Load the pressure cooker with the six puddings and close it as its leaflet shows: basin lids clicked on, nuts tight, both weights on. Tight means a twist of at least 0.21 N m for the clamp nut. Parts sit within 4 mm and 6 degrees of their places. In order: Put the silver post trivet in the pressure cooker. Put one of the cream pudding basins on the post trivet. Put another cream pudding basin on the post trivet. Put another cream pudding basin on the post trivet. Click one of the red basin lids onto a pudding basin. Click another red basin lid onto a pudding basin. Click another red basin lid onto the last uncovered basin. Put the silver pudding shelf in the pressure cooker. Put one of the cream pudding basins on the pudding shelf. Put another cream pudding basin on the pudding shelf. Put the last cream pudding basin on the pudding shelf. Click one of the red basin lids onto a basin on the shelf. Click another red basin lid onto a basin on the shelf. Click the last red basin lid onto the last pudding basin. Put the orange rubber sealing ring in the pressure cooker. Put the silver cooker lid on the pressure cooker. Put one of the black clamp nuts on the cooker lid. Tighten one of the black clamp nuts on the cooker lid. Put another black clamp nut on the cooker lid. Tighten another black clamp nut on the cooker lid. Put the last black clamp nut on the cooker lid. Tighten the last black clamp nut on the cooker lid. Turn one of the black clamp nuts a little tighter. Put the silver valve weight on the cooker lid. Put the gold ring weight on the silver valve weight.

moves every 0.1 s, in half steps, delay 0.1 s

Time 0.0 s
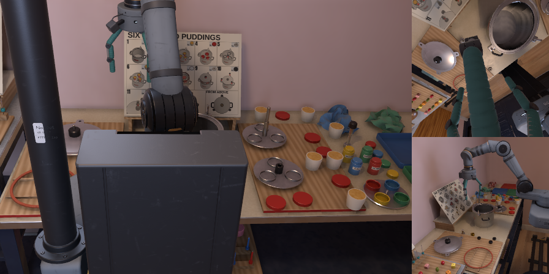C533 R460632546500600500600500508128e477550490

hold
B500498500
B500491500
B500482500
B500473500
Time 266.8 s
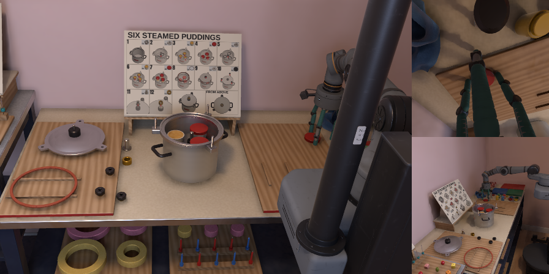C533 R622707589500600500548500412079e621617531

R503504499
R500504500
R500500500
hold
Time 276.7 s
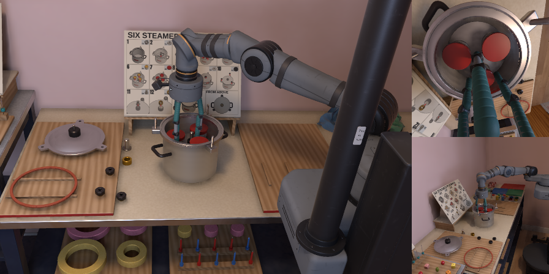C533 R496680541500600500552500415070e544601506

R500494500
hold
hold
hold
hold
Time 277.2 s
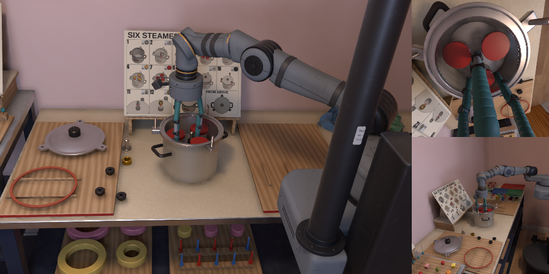C533 R496680541500600500552500415070e543601506

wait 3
R500502500
R500504500
hold
hold
R500502500500500500514
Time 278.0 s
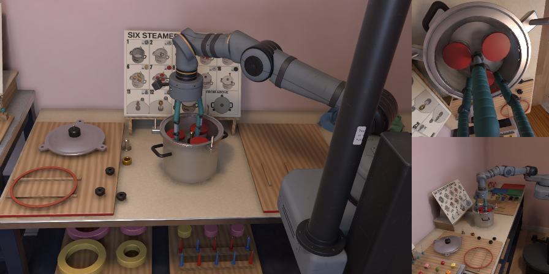C533 R496680541500600500552500415070e543601506

R500502500500500500507
hold
hold
hold
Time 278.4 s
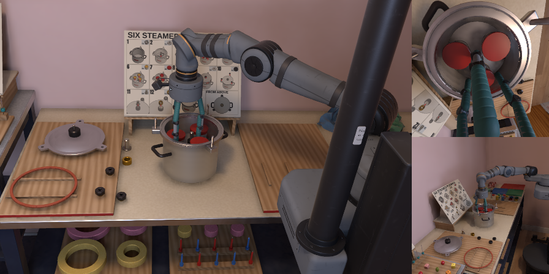C533 R496680541500600500552500415077e544601506

hold
R500488500
R498474499
R498462499
R500456500
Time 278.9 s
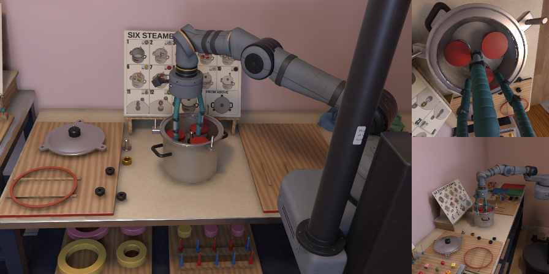C533 R496677540500600500552500415077e544600506

R500454500
R500458500
R500474500
hold
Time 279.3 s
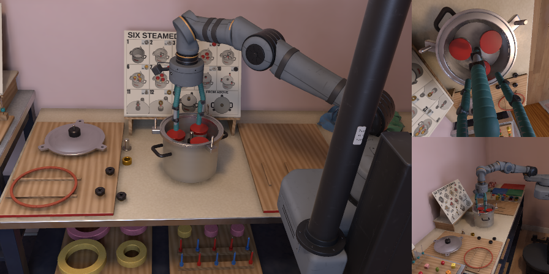C533 R496667541499600501552501415077e543593505

hold
R502502501
hold
R500498500
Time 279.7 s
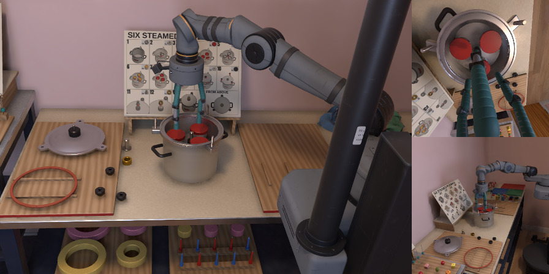C533 R496667541500600500552500415077e543593505

R500482500
R500464500
R501454498
R501456498
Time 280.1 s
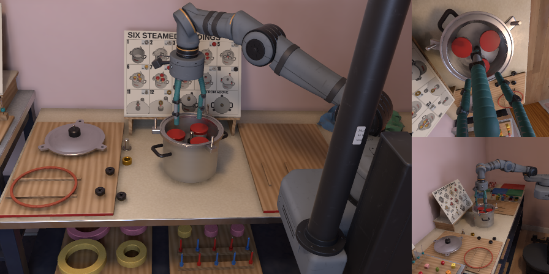C533 R496662541500600500552501415077e543590505

R500472500
hold
hold
hold
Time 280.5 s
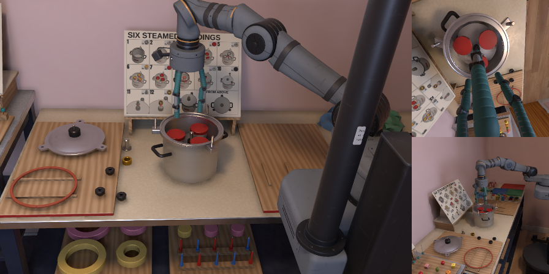C533 R496657540500600500552500415077e543587505

B500501500
B500507500
B500518500
B500531500
B500542500
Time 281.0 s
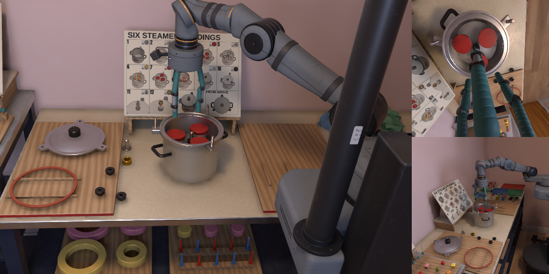C533 R493656540499600500552501415077e539587504

B500551500
B500558500
B501561500
B501562500
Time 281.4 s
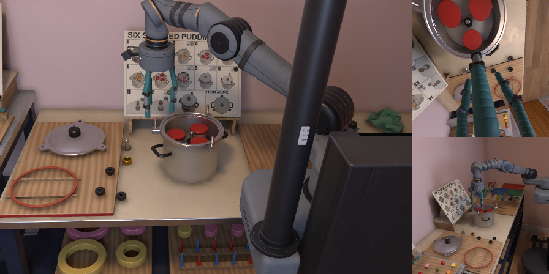C533 R471657538500600500552501415077e518587502

B500560500
B500555500
B500548500
B500539500
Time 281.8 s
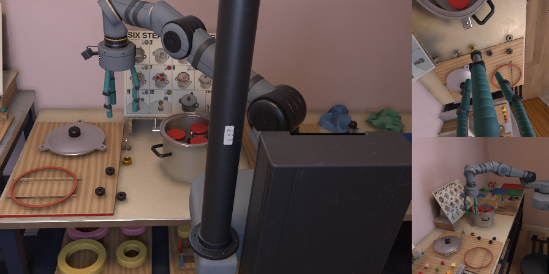C533 R444657536500600500552500415077e491587500

B500527500
B500515500
hold
hold
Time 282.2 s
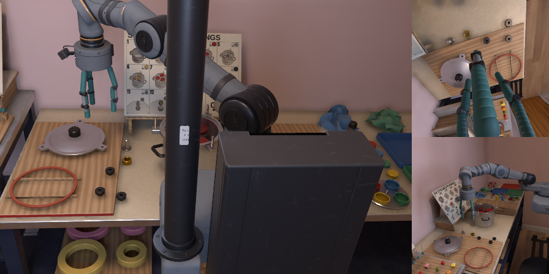C533 R431657535500600500552500415077e478587499

hold
hold
hold
hold
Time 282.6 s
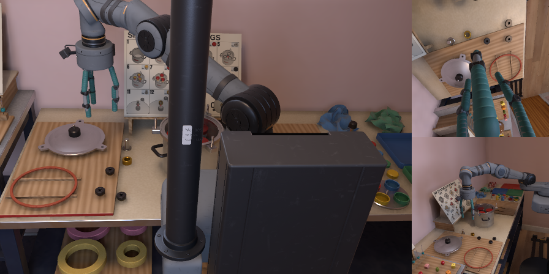C533 R432657535500600500552500415077e478587499

hold
R489504486500492500461
R476508471500482500500
R465512457500474500500
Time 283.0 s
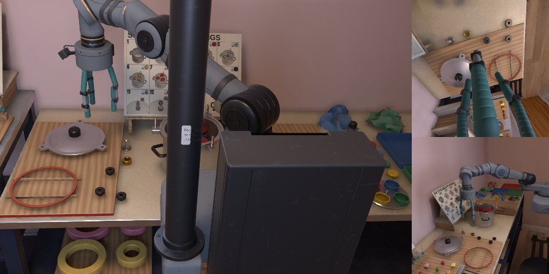C533 R431657534500600500554500416077e478587499

R458512449500468500500
R454512447500466500500
R455512445500466500500
R457516446500466500500
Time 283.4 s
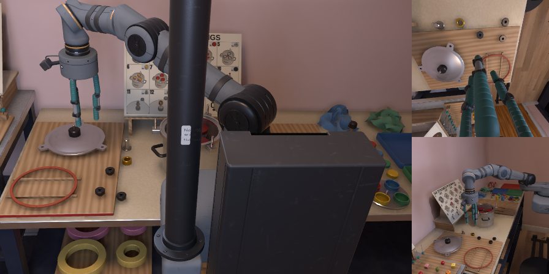C533 R422660524500600500572500430047e472588493

R459518447500466500500
R459522447500468500500
R455524445500468500500
R453528442499466502500
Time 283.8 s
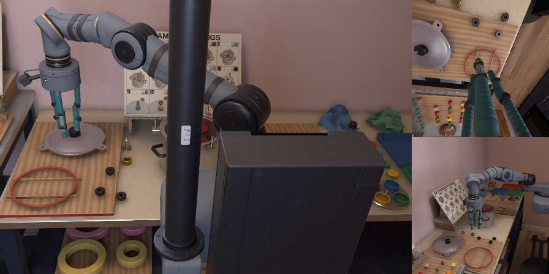C533 R412664512500600500587500451038e465589487

R453532442499466502500
R455534441500466500500
R456534443500466500500
R458536444499466502500
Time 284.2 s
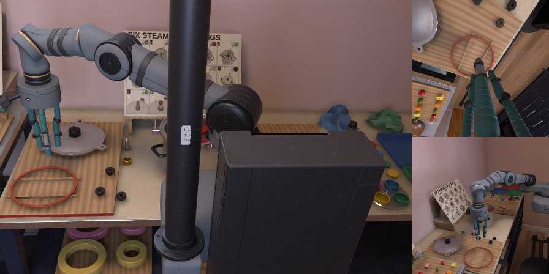C533 R402671499500600500597500476038e457594479

R456534443501468503500
R455536445502468501500e465534463
R457538446500468500500
R467546458499474502500
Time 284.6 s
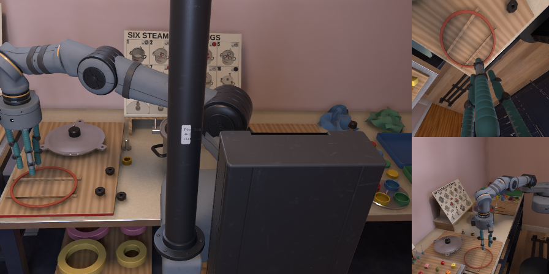C533 R392679487500600500600500501038e449600472

R479554470499480502500
R488552488
R495546497
R498536499
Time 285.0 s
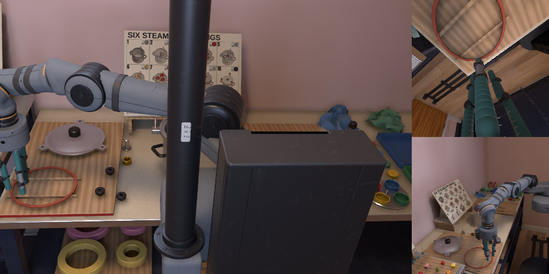C533 R387690479500600500599500517038e443607467

R500526500
R500514500
hold
hold
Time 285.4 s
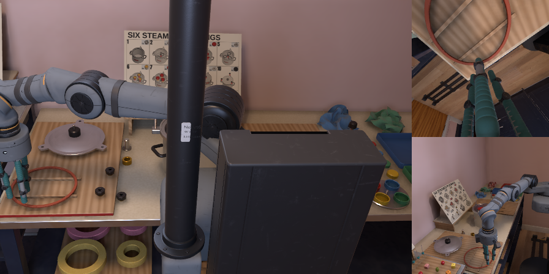C533 R386696479500600500599500516038e443611467

hold
R502512501
R502526501500500500492
R501532503
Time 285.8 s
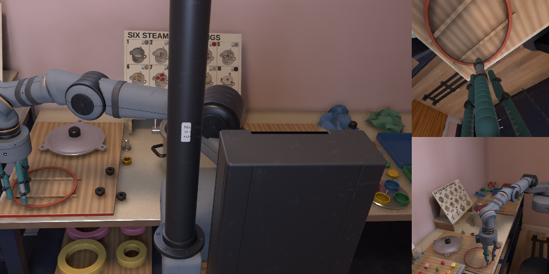C533 R387698479500600500599500516038e443612467

R500532500
R501528498
R500522500
R500512500
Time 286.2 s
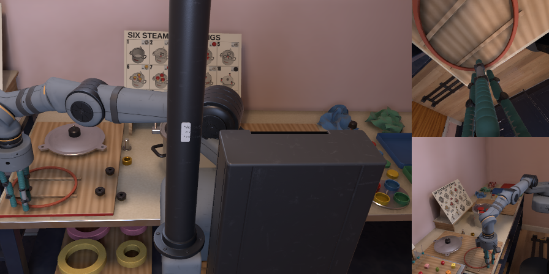C533 R387704479500600500599500516030e443616467

hold
hold
hold
R497500501
hold
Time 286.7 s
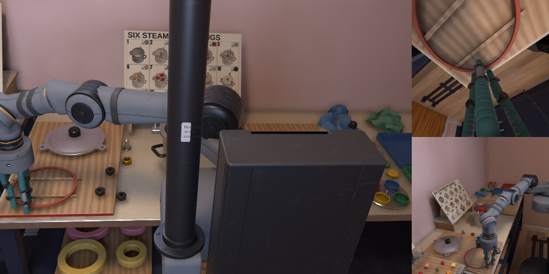C533 R387705479500600500599500516030e443617467

R497500501
hold
hold
hold
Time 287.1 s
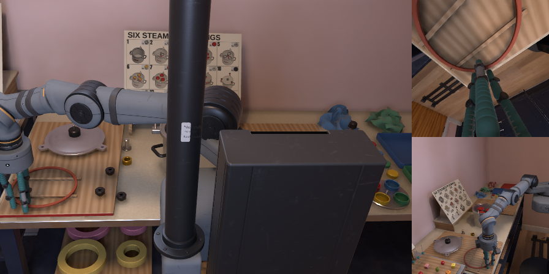C533 R386705480500600500599500516030e442617467

R500500500500500500480
hold
hold
hold
hold
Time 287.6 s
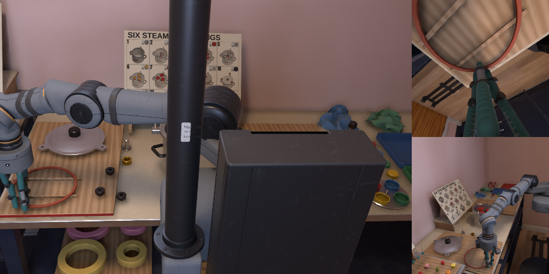C533 R386705480500600500599500516015e442617467

hold
R500500500500500500496
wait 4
R500490500
R500480500
